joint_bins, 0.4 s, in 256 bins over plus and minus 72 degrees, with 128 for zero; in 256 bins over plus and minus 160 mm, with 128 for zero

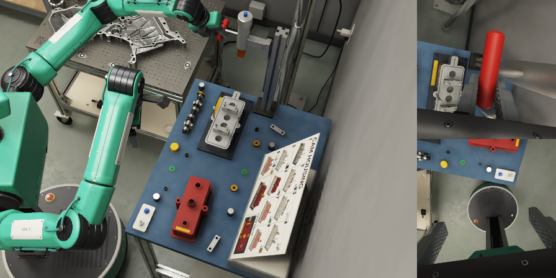R joints 126 15 -78 78 -58 115 -106, 501 -18 524, 0 0 -100, 0 -100 0, 110. L joints 105 49 -78 77 71 -89 100, 756 416 397, 55 14 -82, 81 -31 49, 21. Torso joints 626. Base. Camera 684 -689 1672, 1 48 -88, 100 -2 1

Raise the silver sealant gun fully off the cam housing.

128 128 128 128 128 128 128 255 130 126 129 125 128 125 126 0 128 128 128 128
